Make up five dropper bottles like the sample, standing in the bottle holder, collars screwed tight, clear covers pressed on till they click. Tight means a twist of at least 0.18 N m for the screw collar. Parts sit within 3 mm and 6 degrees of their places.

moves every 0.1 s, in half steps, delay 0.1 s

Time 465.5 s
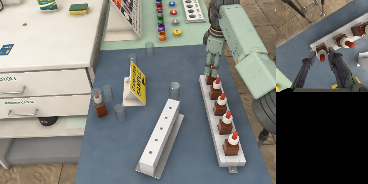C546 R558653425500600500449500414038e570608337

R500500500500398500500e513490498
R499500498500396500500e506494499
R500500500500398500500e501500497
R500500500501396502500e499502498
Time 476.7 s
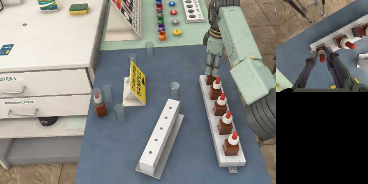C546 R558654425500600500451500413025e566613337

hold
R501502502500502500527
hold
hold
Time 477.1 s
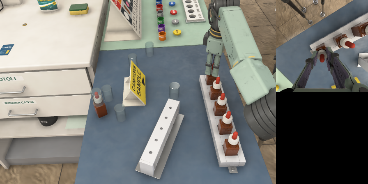C546 R558654425500600500450500414025e566613338

hold
hold
hold
hold
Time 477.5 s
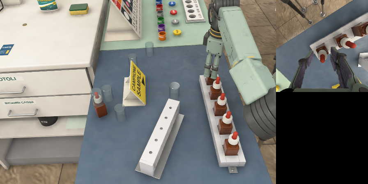C546 R558654425500600500449500414052e566613338

hold
R498486501500496500500
R498468501500490500500
R500444500500484500500
R499432503500478500500
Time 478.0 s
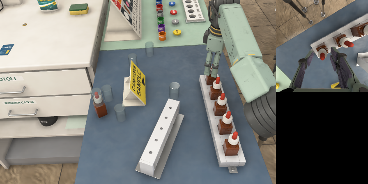C546 R558651426500600500452500412052e566611338

R490440512500472500500e515444517
R477456522500468500500
R467476532500464500500
R462494536500462500500e478474533
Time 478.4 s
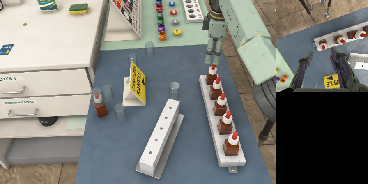C546 R555638428500600500471500404052e569600342

R461500539500462500500e465492537
R460500542500462500500e457502539
R460502542501462502500e459504538
R460502542501462502500e457506539
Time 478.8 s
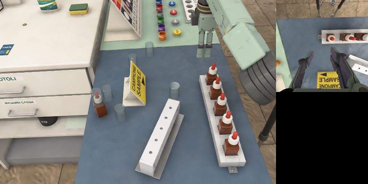C546 R547637436500600500499500400052e562596350

R461502544501462502500e459506543
R459500544501464502500e469498542
R458500541501464502500e467504541
R458502541501462502500e468506540
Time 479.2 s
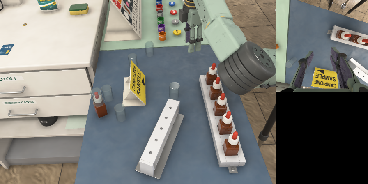C546 R538638446500600500528500404052e553597359

R459504543500462500500
R460502542501462502500e476500543
R461498539501462502500e471510541
R460500537501462502500e479504539
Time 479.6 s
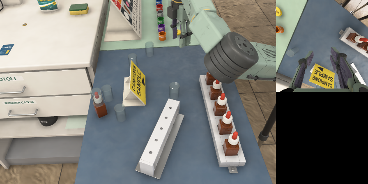C546 R529638455500600500554500416052e547597369

R461504539501462502500
R465506542501462502500e481504543
R466510539501464502500e474518542
R463516538500464500500e479514539
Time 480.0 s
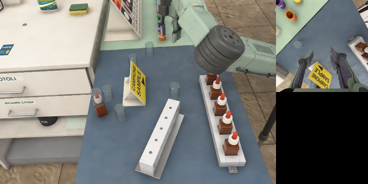C546 R520638464500600500576500435052e542598378

R463514538500462500500
R468512538501462502500
R468512536501464502500
R468512534501464502500
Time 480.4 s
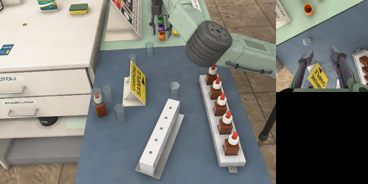C546 R512642472500600499591499459052e538599388

R467514536501462502500
R468518536501464502500
R474530533501468502500
R478542528501474502500
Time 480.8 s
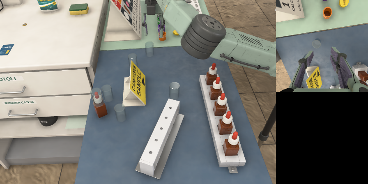C546 R505645480500600499599500486052e537599397

R486544516500484500500
R492538502
R496520497
R499506498
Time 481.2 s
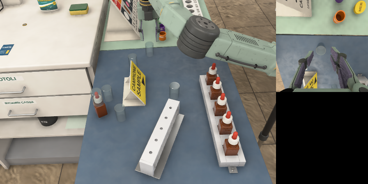C546 R502654483500600499600500499052e535603400

hold
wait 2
R498508501
R498518501
R499528503
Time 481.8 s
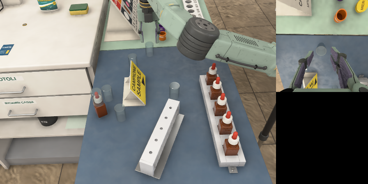C546 R502655483500600499600500499052e534603400

R499534503
R501538502
R501536502
R500528500
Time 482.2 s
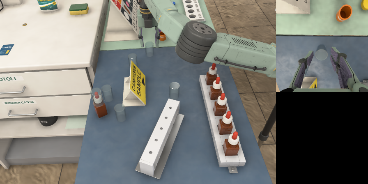C546 R501662483500600499600500499052e533606399

R499518498
R499510498
hold
hold
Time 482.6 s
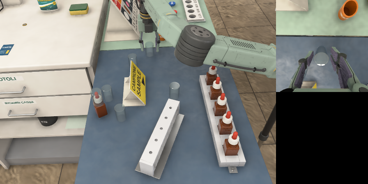C546 R501667483500600499600500499052e532608399

R500498500501500502477
hold
R500500500500500500500
hold
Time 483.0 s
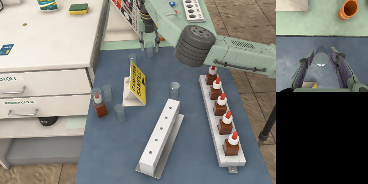C546 R501666483499600500600501499045e533608399

hold
hold
hold
R500500500500500500490
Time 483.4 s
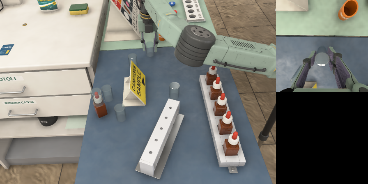C546 R501667483499600500600501499036e533608399

hold
hold
hold
hold
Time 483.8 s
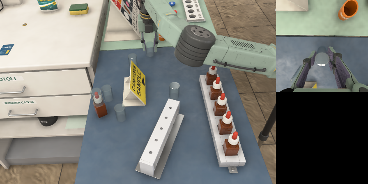C546 R501667483500600500600500499035e533608399

R500484500
R499466498
R499446498
R500432496
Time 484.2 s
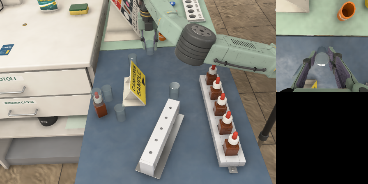C546 R501663483499600500600501499035e533607399

R512424488
R526428476e512478479
R541438460e509492460
R550454447e513492445
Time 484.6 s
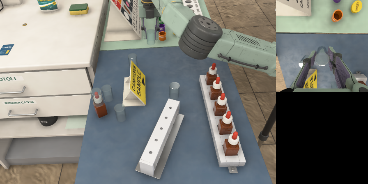C546 R503649481499600500600501499035e536601397

R555462440
R555466440
R558466436
R560466432
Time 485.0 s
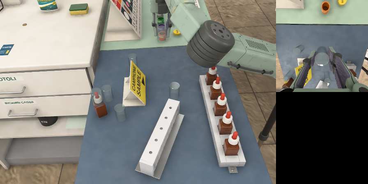C546 R515638468498600500600502499035e540598383

R562472432
R565480433
R565490437
R565496437
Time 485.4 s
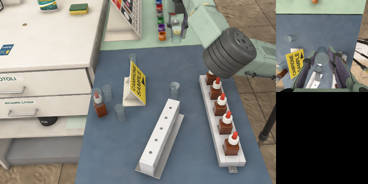C546 R529632454498600500600502499035e548595369

R564500435
R564498431
R566498430
R565498433e556510437
